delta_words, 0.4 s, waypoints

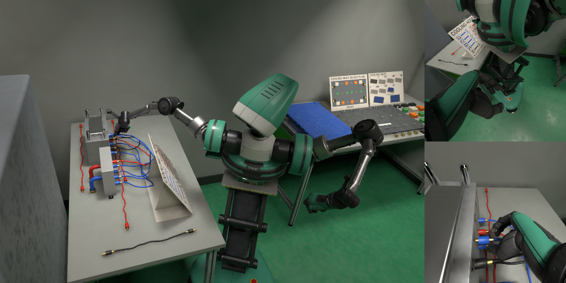R -520 1116 1666, -46 88 -5, 10 11 99, 25, tips 15 27 125, 23 67 126, 6 67 125, -10 41 61, -22 40 55. L 518 950 953, 27 92 30, 86 -9 -50, 29, tips 15 -25 124, 24 -69 125, 7 -68 125, -10 -40 66, -21 -39 60. Base. Camera 2093, 4 56 83, 100 -8 0

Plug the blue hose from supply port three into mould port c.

R right 3 away 1 tipnear 1 cw 3 tipleft 1 close 1t500500500i500500500m500500500r500498505l501500502 L right 0 open 1t500500500i500500500m500499500r500500500l500499499 B500500500
